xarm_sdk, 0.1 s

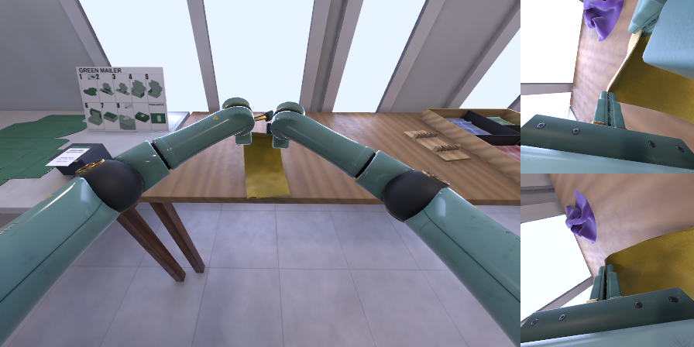R 786 -60 128, 79 4 -61, -62 5 -79, 2. L 798 50 133, 79 -3 -62, -62 -4 -78, 2. Base. Head 0 42. Camera 219 0 449, 74 0 -67, 0 -100 0
right.set_servo_cartesian([785.7, -60.1, 128.0, -128.0, 3.3, -90.0])
right.set_gripper_position(17)
left.set_servo_cartesian([797.9, 50.1, 132.9, -128.2, -2.8, -89.9])
left.set_gripper_position(14)
base.move(0.0, 0.0, 0.0)
head.move(0.0, 42.0)

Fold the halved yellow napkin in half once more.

right.set_servo_cartesian([783.9, -61.9, 124.7, -128.2, 3.0, -90.0])
right.set_gripper_position(1)
left.set_servo_cartesian([796.5, 48.9, 130.3, -128.5, -2.9, -89.9])
left.set_gripper_position(0)
base.move(-0.2, 0.0, 0.0)
head.move(0.1, 42.0)
